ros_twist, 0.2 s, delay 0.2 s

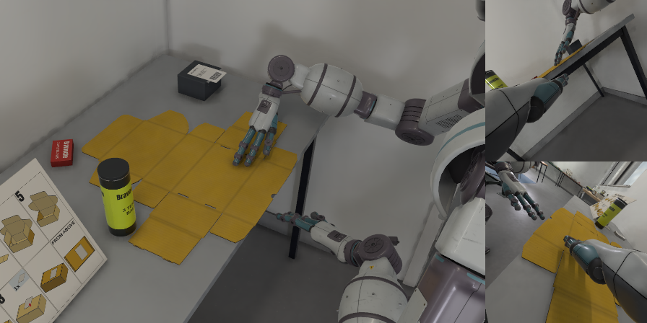R 680 -242 786, 0 2 -100, 7 100 2, 35, tips 72 128 92, 39 176 121, 8 191 123. L 400 -3 699, 36 -9 -93, -90 24 -37, 33, tips 73 -128 92, 37 -173 125, 6 -189 125. Base. Camera 172 929 1810, 33 -68 -65, -88 -47 4

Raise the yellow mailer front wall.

right_twist: {linear: {x: 0.028, y: 0.010, z: 0.038}, angular: {x: 0.01, y: 0.00, z: 0.09}}
right_gripper: {position: 0.034}
right_thumb: {thumb_x: 0.000, thumb_y: 0.000, thumb_z: 0.000}
right_index: {index_x: -0.005, index_y: 0.002, index_z: 0.008}
right_middle: {middle_x: -0.004, middle_y: -0.010, middle_z: 0.012}
left_twist: {linear: {x: 0.019, y: 0.006, z: 0.003}, angular: {x: 0.00, y: 0.00, z: 0.00}}
left_gripper: {position: 0.034}
left_thumb: {thumb_x: 0.000, thumb_y: 0.000, thumb_z: 0.000}
left_index: {index_x: 0.001, index_y: -0.009, index_z: -0.008}
left_middle: {middle_x: 0.000, middle_y: 0.000, middle_z: 0.000}
cmd_vel: {linear: {x: 0.000, y: 0.000}, angular: {z: 0.00}}
